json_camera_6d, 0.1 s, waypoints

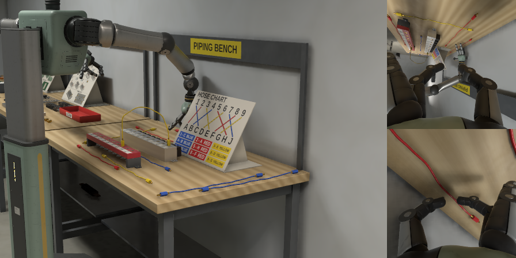R -19 4 2727, -3 98 21, -100 -3 2, 19, tips 0 -20 129, 23 99 132, 0 17 130, -23 100 132. L -504 -293 2861, 65 70 -31, 57 -17 80, 28, tips 0 23 145, 23 -102 130, 0 -22 147, -23 -102 130. Base. Camera 608, 0 -98 -21
{"right": {"position": [-0.019, 0.004, 2.727], "rotation": [-0.025, 0.209, -0.978, -0.999, -0.035, 0.018], "gripper": 0.019, "thumb": [0.000, -0.020, 0.129], "index": [0.023, 0.099, 0.132], "middle": [0.000, 0.017, 0.130], "ring": [-0.023, 0.100, 0.132]}, "left": {"position": [-0.504, -0.293, 2.861], "rotation": [-0.504, 0.695, 0.512, 0.574, -0.173, 0.800], "gripper": 0.028, "thumb": [0.000, 0.023, 0.145], "index": [0.023, -0.102, 0.130], "middle": [0.000, -0.022, 0.147], "ring": [-0.023, -0.102, 0.130]}, "base": [0.000, 0.000, 0.000]}

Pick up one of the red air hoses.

{"right": {"position": [-0.010, 0.026, 2.730], "rotation": [-0.163, 0.204, -0.965, -0.986, -0.059, 0.154], "gripper": 0.020, "thumb": [0.000, -0.020, 0.129], "index": [0.023, 0.102, 0.129], "middle": [0.000, 0.018, 0.130], "ring": [-0.023, 0.104, 0.129]}, "left": {"position": [-0.504, -0.293, 2.861], "rotation": [-0.504, 0.696, 0.512, 0.574, -0.173, 0.800], "gripper": 0.028, "thumb": [0.000, 0.023, 0.145], "index": [0.023, -0.102, 0.130], "middle": [0.000, -0.022, 0.147], "ring": [-0.023, -0.102, 0.130]}, "base": [0.000, 0.000, 0.000]}
